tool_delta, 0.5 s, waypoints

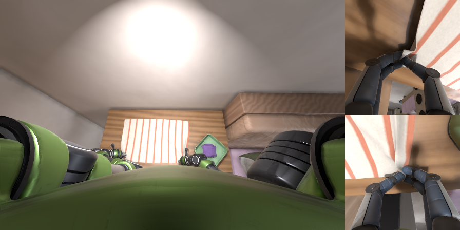R 94 1018 55, 0 100 0, 100 0 0, 0, tips 0 -5 142, 12 8 144, -12 7 144. L -404 1020 87, 3 100 -8, 93 0 37, 0, tips 0 6 142, 12 -6 144, -12 -6 144. Base. Head 0 66. Camera 1821, 0 91 41, 100 0 0

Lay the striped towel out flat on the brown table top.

R500504503500500500512t500488504i500508502m500509502 L500497501500500500513t500511504i500491502m500490503 E500500
